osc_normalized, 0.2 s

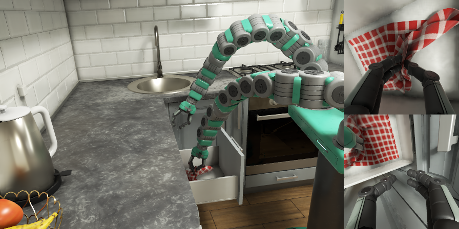R 728 -310 722, 52 11 -85, 85 7 52, 22, tips 0 -20 146, 12 19 146, -12 19 147. L 640 -228 489, 29 -10 -95, -95 8 -30, 1, tips 0 12 147, 12 -6 148, -12 -7 148. Camera 598 1085 1324, 11 -93 -36, -99 -9 -6

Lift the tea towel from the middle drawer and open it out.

[0.000, 0.001, 0.000, 0.000, 0.000, 0.000, 0.64, 0.000, 0.000, 0.000, 0.000, 0.000, 0.000, 0.000, 0.000, 0.000, 0.001, 0.005, 0.023, 0.003, -0.008, -0.014, 1.00, 0.000, 0.000, 0.000, 0.000, 0.000, 0.000, 0.000, 0.000, 0.000]
